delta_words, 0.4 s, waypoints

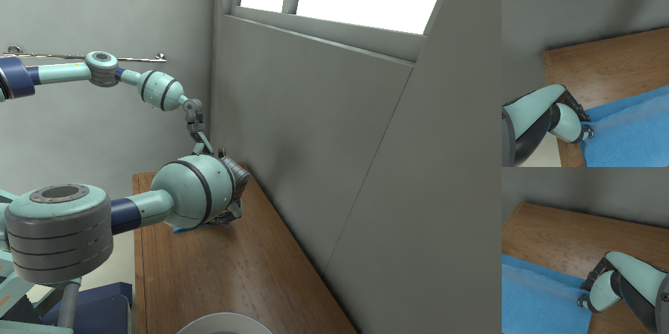R -52 511 548, -64 74 22, 76 57 30, 0, tips 14 37 124, 21 48 125, 4 48 125, -13 47 122. L -144 518 768, -33 74 -59, -75 -58 -31, 0, tips 16 -39 125, 22 -51 126, 3 -46 124, -12 -47 122. Camera 548, 6 53 84, 99 -11 0

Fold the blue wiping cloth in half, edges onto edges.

R right 0 tipaway 0t506539479i497476487m500488493r500500500 L right 0t504460477i496525487m501509494r500500500
